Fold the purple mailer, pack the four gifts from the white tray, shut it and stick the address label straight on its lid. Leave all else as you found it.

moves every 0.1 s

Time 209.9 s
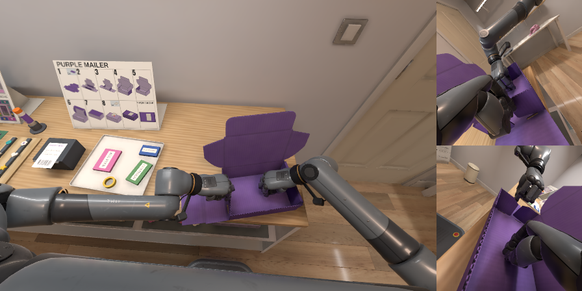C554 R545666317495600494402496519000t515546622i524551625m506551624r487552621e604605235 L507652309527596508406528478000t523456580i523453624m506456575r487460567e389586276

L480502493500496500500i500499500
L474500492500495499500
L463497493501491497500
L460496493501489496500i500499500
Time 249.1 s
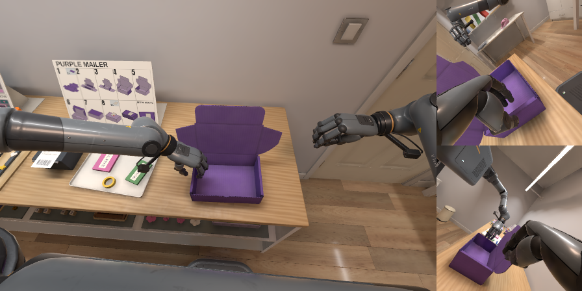C554 R574609331443582497418444511000t515546622i524552625m506552625r487552621e611595245 L480642325499600503400499504029t517476623i526430625m506430624r485430621e387548290

hold
Rt504517493i499488495 L500500500
R500500500t503512495i499490496m500495497
Rt503510496i499491496
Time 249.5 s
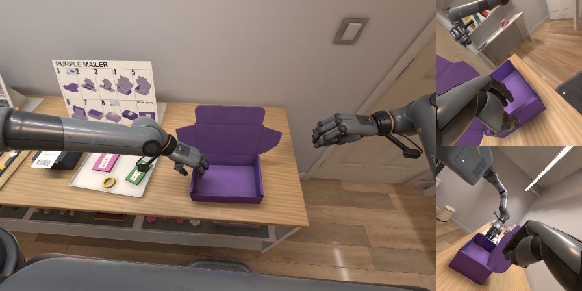C554 R574609331443582497418444511000t515546622i524552625m506552625r487552621e611595245 L480642325499600502400499505030t517477623i526430625m506430624r485430621e387548290

hold
Rt503513495i499490496
Rt504516493i499488495m500494497
hold
Rt504514494i499489495
Rt504515494
Ri499488495
Rt504516493m500493497
Rt504514494i499489496m500494497
Rt503513495
Rt503511495i499490496m500495497
Rt503510496i499491496 Lt500499500i500502500m500501500r500502500
Rm500495498 Lt500496500i499506500m500505500r500505500
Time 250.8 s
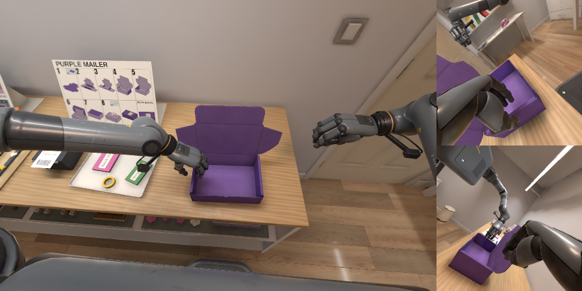C554 R574609331443582497418444511000t515546622i524552625m506552625r487552621e611595245 L480642325499600502400499505030t517476623i526431625m506430624r485430621e387548290

Rt504516493i499488495m500494497 L500500501
Rt504517493m500493497 Lt500496501i499506500m500505500r500505500
Rt504516493m500494497 L500501500t500497501i499506500m500505500r500505500
Rt503514494i499489495 L500502500t500497500i499506500m500505500r500505500
